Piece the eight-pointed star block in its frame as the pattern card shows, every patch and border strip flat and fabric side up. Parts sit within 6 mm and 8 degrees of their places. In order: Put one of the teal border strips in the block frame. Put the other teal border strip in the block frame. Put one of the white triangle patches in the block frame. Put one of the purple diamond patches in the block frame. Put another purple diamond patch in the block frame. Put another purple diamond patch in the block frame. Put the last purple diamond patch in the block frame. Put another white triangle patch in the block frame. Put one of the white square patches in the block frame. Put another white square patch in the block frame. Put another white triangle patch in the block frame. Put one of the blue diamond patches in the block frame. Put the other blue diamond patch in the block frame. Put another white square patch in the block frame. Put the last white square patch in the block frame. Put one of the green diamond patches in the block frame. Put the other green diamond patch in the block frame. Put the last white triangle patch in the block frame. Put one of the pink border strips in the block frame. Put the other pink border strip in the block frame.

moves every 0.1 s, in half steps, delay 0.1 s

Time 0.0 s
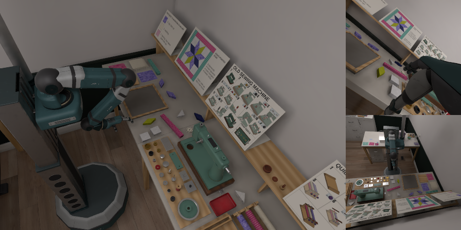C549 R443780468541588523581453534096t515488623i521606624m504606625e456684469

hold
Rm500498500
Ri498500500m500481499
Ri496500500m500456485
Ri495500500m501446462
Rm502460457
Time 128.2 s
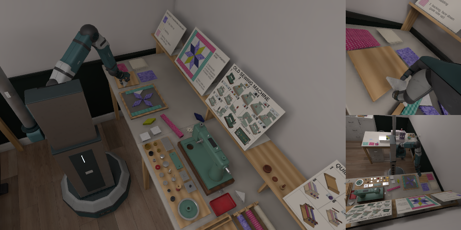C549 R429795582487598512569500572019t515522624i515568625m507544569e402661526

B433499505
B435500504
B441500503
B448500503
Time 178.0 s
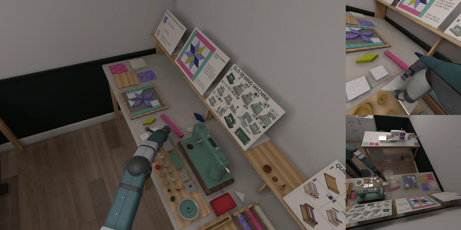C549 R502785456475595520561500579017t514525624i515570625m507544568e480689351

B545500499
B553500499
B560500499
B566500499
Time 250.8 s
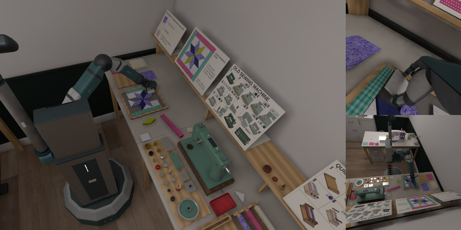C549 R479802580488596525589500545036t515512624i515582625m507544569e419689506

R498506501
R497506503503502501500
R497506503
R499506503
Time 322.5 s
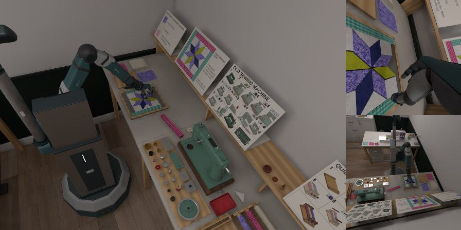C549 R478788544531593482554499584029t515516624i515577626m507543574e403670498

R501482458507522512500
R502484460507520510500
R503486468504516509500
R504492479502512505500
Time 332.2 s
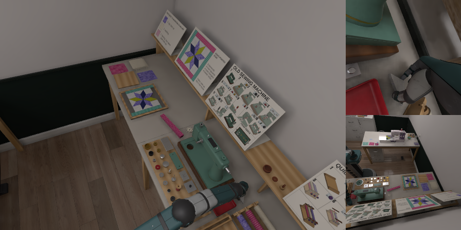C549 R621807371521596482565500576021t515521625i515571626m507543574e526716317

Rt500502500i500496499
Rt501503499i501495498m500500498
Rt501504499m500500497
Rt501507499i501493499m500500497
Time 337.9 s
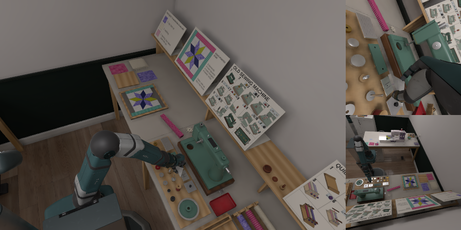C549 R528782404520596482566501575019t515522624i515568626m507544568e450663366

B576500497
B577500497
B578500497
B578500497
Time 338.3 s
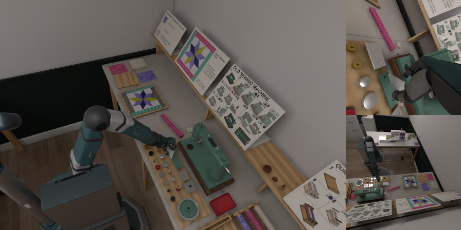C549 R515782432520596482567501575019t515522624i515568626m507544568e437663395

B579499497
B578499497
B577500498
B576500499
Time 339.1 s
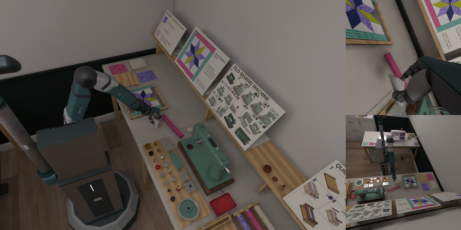C549 R491782489519596481568501574019t515522624i515568626m507544568e413663452

B565500497
B562500497
B558500498
B555500498
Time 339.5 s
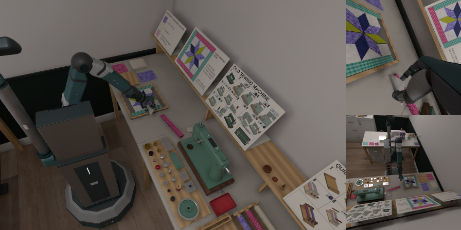C549 R481782513519596481568501573019t515522624i515568626m507544568e403663476

B552500498
B547500498
B542500498
B538500499
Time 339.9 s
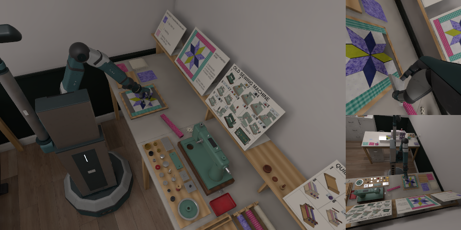C549 R473782532519596481569501573019t515522624i515568626m507544568e395663495

B533500499
B528500499
B523500499
B518500499
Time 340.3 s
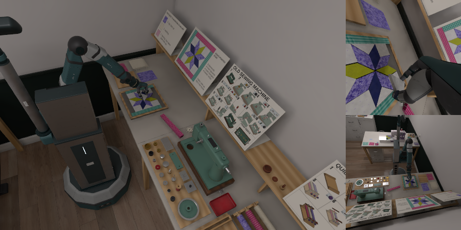C549 R469782544519596481569501573019t515522624i515568626m507544568e391663506

B513500500
B508500500
hold
hold
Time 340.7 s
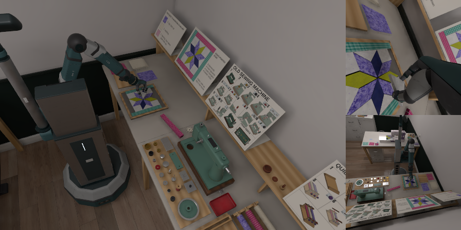C549 R467782548519596481569501572019t515522624i515568626m507544568e389663509

hold
hold
R503500501502506504500
R505500502506512508500
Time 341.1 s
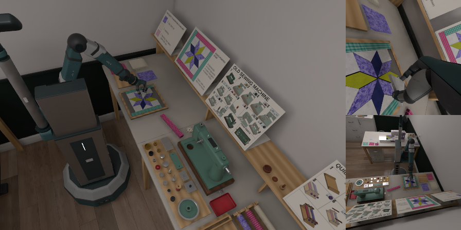C549 R467782548519596481569501572019t515522624i515568626m507544568e390663509

R508500503508518514500
R511500504510524517500
R512500503511528519500
R512498503511530519500
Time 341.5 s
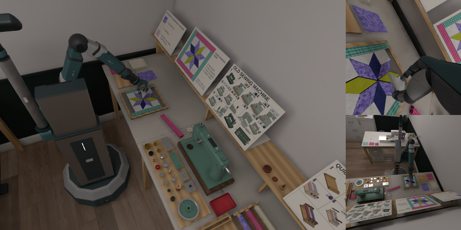C549 R468783549506599485579504562019t515522624i515568626m507544568e392664510

R511498504511530519500
R511500504509530520500
R511500504509530520500
R513500505508530518500
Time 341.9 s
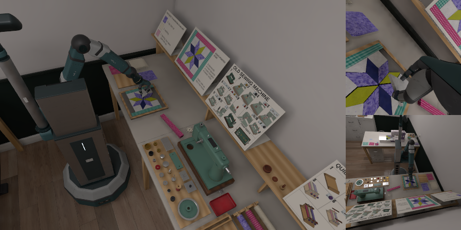C549 R470782550489599493589513544019t515522624i515568626m507544568e395665511

R511500504508530518500
R512502501508532518500
R512502501508532518500
R510502502505532517500
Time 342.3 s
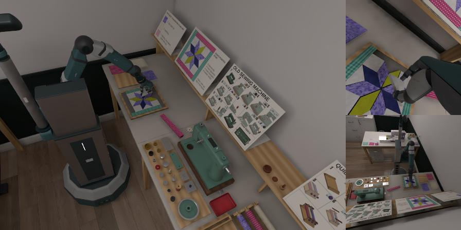C549 R472783551476597503594523524019t515522624i515568626m507544568e398667512

R511500504505532517500
R511500504505532517500
R508502503504532518500
R508502503503534516500
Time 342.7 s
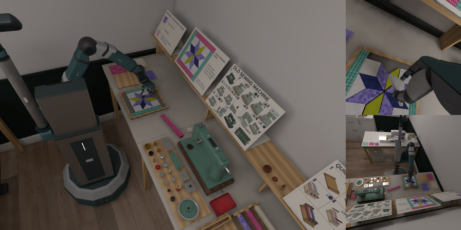C549 R473783552465593514594535503019t515522624i515568626m507544568e402669513

R510502502503534516500
R511502504502534514500
R509502505500534515500
R508502503500534515500
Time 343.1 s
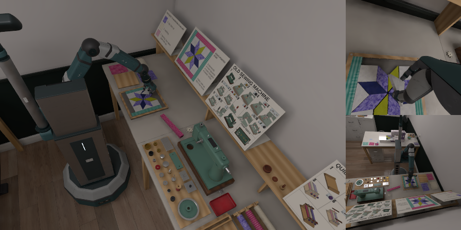C549 R475783554460588525587546481019t515522624i515568626m507544568e405672514

R508504503500534515500
R508506503498534516500
R506506504498532514500
R506506504498534514500
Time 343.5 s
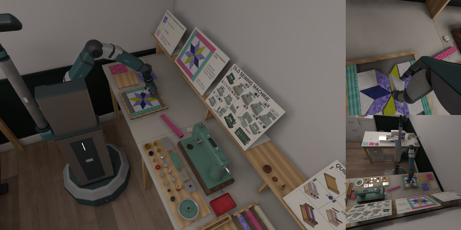C549 R477784555457583535574555461019t515522624i515568626m507544568e409675516

R507504506497534512500
R507506506495534513500
R507504506495534513500
R506504504493534514500
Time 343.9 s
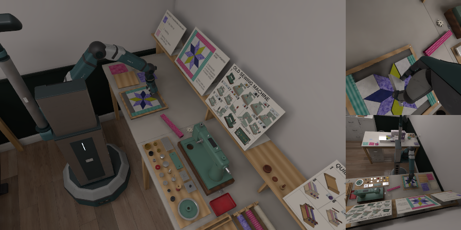C549 R478785556459580544556560443019t515522624i515568626m507544568e412678517

R506504504493534514500
R506508504492534512500
R507508506492534512500
R505508507490534511500
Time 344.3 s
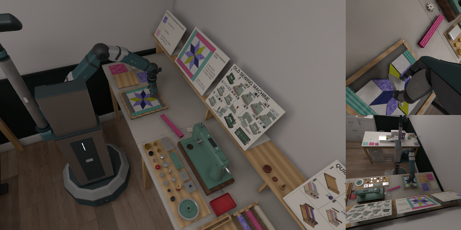C549 R479786557463579549534561428019t515522624i515568626m507544568e416682520

R506506508490534511500
R505508507488532512500
R507508506487532510500
R507508506487534510500
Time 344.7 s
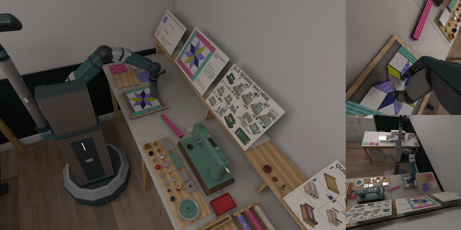C549 R481787559469580551510556418019t515522624i515568626m507544568e420687522

R506508508484534509500
R506508508484532509500
R507510510484530509500
R506508508484530507500
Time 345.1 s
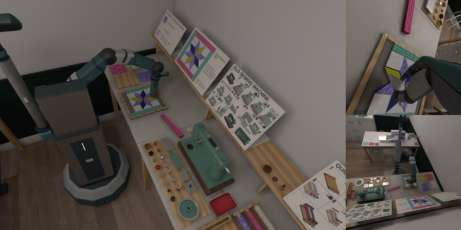C549 R482789560476584549486547413019t515522624i515568626m507544568e424694525

R506508508482532508500
R508508508480532509500
R508508508479530507500
R506508508480530504500
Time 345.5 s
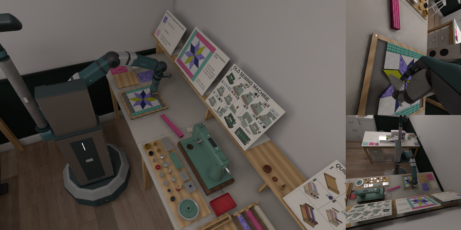C549 R484791562481589542464533413019t515522624i515568626m507544568e427702529

R507508510478530505500
R507508510478528505500
R507510510478526505500
R506508508480524504500
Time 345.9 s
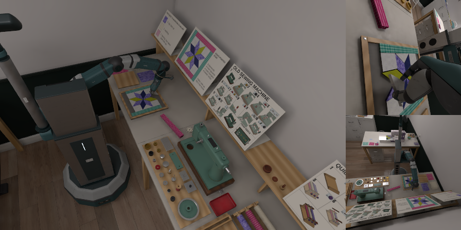C549 R486793564486594531445519419019t515522624i515568626m507544568e431713533

R505506507484518503500
R504504505489512500500
R501502502494506501500
R500502500
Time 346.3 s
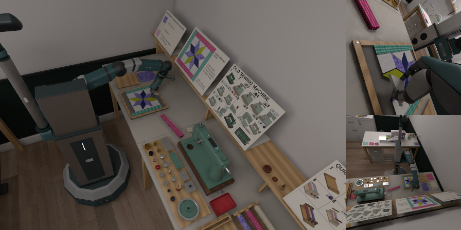C549 R487794565487597523435509425019t515522624i515568626m507544568e432722535

hold
R502500499500500500500
hold
R500500500
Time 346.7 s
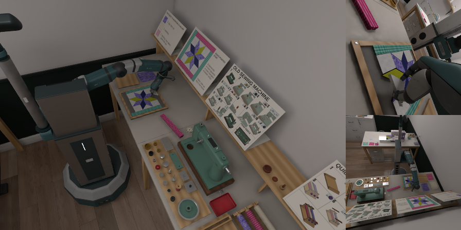C549 R487794565487597522435509425019t515522624i515568626m507544568e433723535

hold
R497506499
R497514499
R496520500
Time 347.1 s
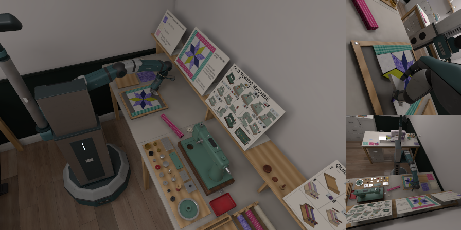C549 R486795564487597522435509425019t515522624i515568626m507544568e433722535

R496524500
R496520500
R497514499
R500508500
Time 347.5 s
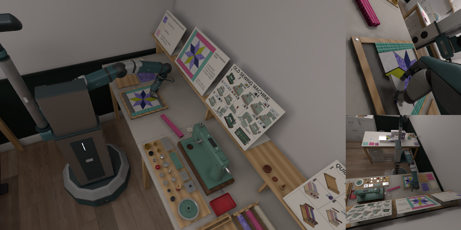C549 R486800564487597522435508425019t515522624i515568626m507544568e433723535

R500506500
R500504500
R500504500
R500506500
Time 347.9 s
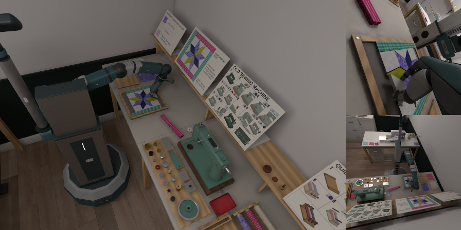C549 R486801564487597522435509425019t515522624i515568626m507544568e433724535

R500506500
R500506500
hold
hold
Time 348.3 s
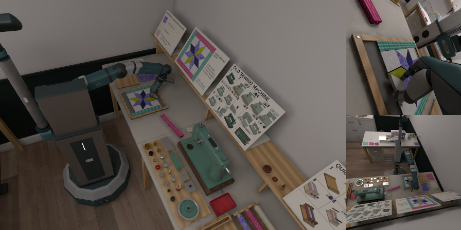C549 R486802564487597522435509425019t515522624i515568626m507544568e433725535

hold
Rt500503500i500497500
Rt501500500i500499500
Rt500498500i500502500
Rt500496500i500504500
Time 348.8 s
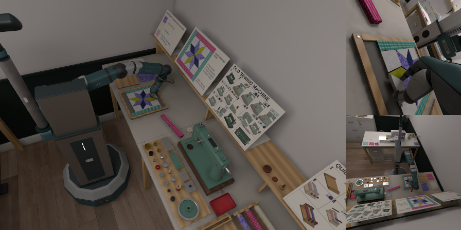C549 R486802564487597522435509425020t516521625i515569626m507543568e433725535

hold
Rt500499500i500504500m500500501
Rt500502500m500500503
Ri500501499m500500504
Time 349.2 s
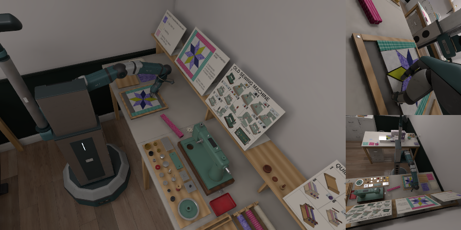C549 R486802564487597522435509425025t515518625i515573626m507543569e433725535

Rm499500504
hold
Rm500500502
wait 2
R500492500
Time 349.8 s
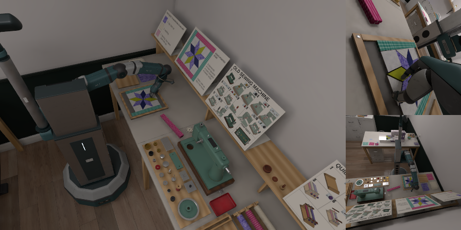C549 R486802564487597522435509425023t515520625i515574625m506543574e433725535

R500482500
R499476498508492499500
R499474498514484498500
R499478498521476497500
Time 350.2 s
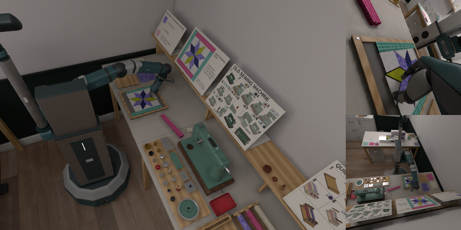C549 R486799564487596525438512423023t515520625i515574625m506543574e432719534

R501484497523472497500
R501488497523470497500
R500490496523468497500t500497500i500502500
R499492498522468495500
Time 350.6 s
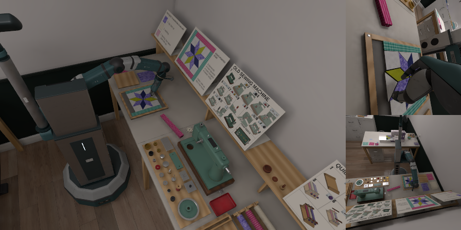C549 R486795564482591537455526415023t515520625i515574625m506543574e430709531

R499492498521468493500i500502500
R502492499521468493500
R502492499519466494500
R501492502518466492500
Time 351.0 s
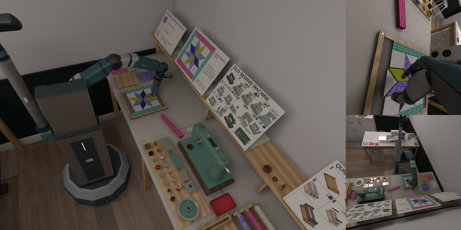C549 R486794564477586546477541412027t515517625i515576625m506543574e427702528

R501492502518466492500
R503492501516466493500
R503492501516466491500
R500492500516466491500
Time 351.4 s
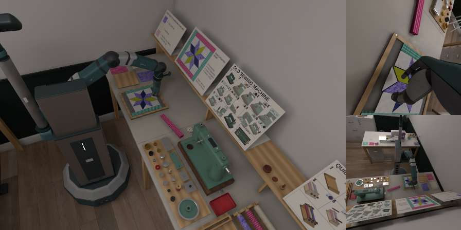C549 R486792564469581549502552415027t515517625i515576625m506543574e425696526

R500492500513466490500
R501496502513466490500
R502496504511466491500
R501496502511464491500
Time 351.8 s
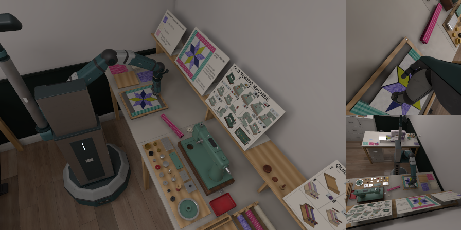C549 R486791565462579549526559424027t515517625i515576625m506543574e423692525

R501498502510464489500
R502500504510464487500
R502500504508464488500
R502500504508464488500
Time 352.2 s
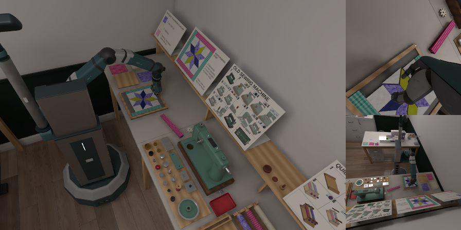C549 R486790565456579543549561438027t515517625i515576625m506543574e421689524

R501502502508464488500
R500504504505466487500
R500504504505466487500
R500504504505464487500
